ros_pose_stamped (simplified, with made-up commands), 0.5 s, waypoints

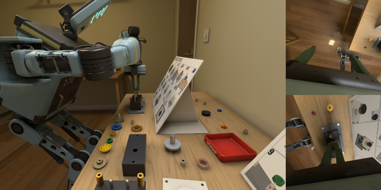R 486 -43 111, 0 0 -100, 100 0 0, 14. L 448 363 248, 0 0 -100, 0 -100 0, 110. Base. Camera 570 -757 297, -6 95 -30, 100 5 -5
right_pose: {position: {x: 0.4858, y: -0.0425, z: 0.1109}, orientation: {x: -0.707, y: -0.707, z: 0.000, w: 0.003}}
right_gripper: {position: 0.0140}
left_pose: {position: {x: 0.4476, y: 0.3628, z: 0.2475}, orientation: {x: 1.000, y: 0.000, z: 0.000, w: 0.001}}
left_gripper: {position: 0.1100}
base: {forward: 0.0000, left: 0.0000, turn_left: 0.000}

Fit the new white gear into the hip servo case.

right_pose: {position: {x: 0.4858, y: -0.0425, z: 0.1069}, orientation: {x: -0.707, y: -0.707, z: 0.000, w: 0.003}}
right_gripper: {position: 0.0093}
left_pose: {position: {x: 0.4480, y: 0.3619, z: 0.2476}, orientation: {x: 1.000, y: -0.001, z: -0.001, w: 0.000}}
base: {forward: 0.0000, left: 0.0000, turn_left: -0.001}
